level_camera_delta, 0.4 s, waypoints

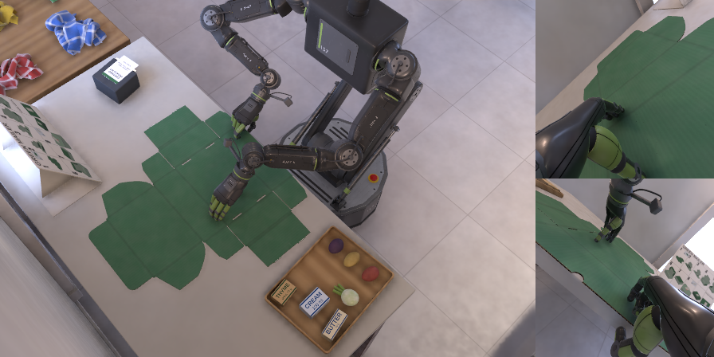R -66 1736 1177, -23 93 -29, -58 -37 -72, 28, tips 16 17 107, 16 77 107, 6 43 74, -10 40 66, -21 39 59. L -116 1709 897, -1 100 -1, 75 1 66, 96, tips 15 12 123, 21 -106 124, 4 -106 126, -13 -107 122, -28 -104 102. Base. Camera 2506, 1 87 50, 100 -1 0

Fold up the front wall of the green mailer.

R500501500500500500499t501500500i500500500m500500500r500500499l501500501 L508504506501500499500m501498500 B500499500
